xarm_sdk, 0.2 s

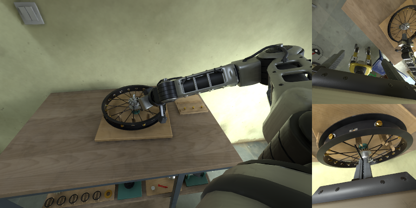R 514 -314 118, 72 0 -69, 0 100 0, 2. L 401 48 510, 0 0 -100, 0 -100 0, 110. Base. Head -39 39. Camera 106 -54 507, 60 -49 -63, -63 -77 0
right.set_servo_cartesian([514.5, -314.2, 118.4, -180.0, 46.4, 179.8])
right.set_gripper_position(12)
left.set_servo_cartesian([400.9, 48.5, 509.7, 180.0, 0.0, 0.1])
left.set_gripper_position(850)
base.move(0.0, 0.0, 0.0)
head.move(-39.3, 39.0)

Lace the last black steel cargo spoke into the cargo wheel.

right.set_servo_cartesian([519.5, -314.5, 109.4, -180.1, 46.4, 179.9])
right.set_gripper_position(4)
left.set_servo_cartesian([400.8, 48.3, 509.8, 180.0, 0.0, 0.1])
base.move(0.1, -0.1, 0.0)
head.move(-39.2, 39.0)
